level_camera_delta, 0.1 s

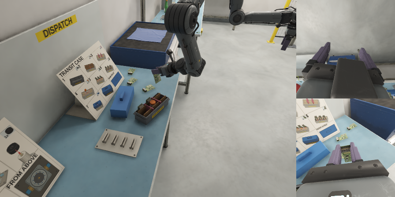R 44 559 940, -65 47 60, 68 0 73, 30. L 954 531 1223, 0 100 0, -50 0 -86, 94. Base. Camera 708, 0 64 77, 100 1 0

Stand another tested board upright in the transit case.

R511495465510497510494 L500500500
